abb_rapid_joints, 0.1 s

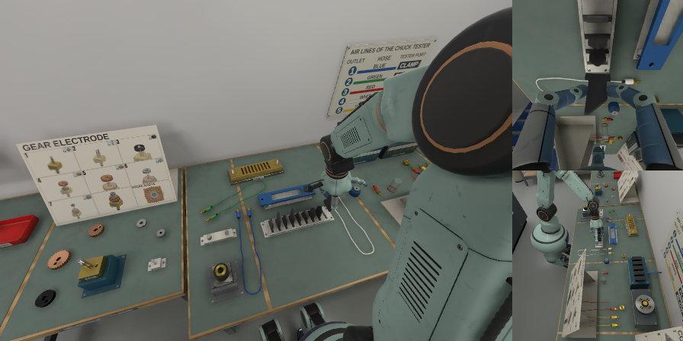R joints 20 8 123 -18 36 28, 337 -191 105, -1 -25 -97, 84 -53 13, 91, tips 0 -24 147, 19 12 147, -98 57 127. Torso joints 222. Base. Camera 52 184 650, 66 -22 -72, -32 -95 0
MoveAbsJ [20.0,7.7,123.5,-17.8,36.2,27.8], vmax, fine, tool0;
g_MoveTo 90.7;
Set_thumb [0.0,-24.4,146.8];
Set_index [19.4,11.8,146.6];
Set_middle [-97.9,56.5,126.6];
Set_torso [221.6];
Set_base [0.0,0.0,0.0];

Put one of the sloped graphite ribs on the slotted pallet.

MoveAbsJ [18.0,2.5,124.2,-20.1,36.6,21.9], vmax, fine, tool0;
g_MoveTo 75.8;
Set_thumb [0.0,-20.2,145.5];
Set_index [15.4,6.7,144.6];
Set_base [-0.2,-0.1,0.0];
